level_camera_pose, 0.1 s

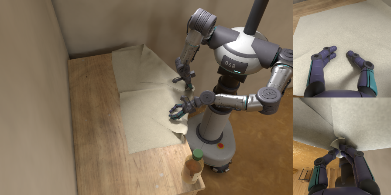R 221 948 823, 34 94 9, -25 0 97, 0, tips 0 -10 96, 8 -1 95, -8 1 98. L 113 898 623, -84 53 -10, 1 20 98, 20, tips 0 16 95, 8 -15 97, -8 -16 96. Camera 1790, 0 78 62, 100 0 0
R555737456534594509475500597000t500500500i500500500m500500500 L528725406416553490501520598020t500500500i500500500m500500500

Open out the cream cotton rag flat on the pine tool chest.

Rt500508499i500506503m500501500 L528725405416553490501520598021t500501501m500500501
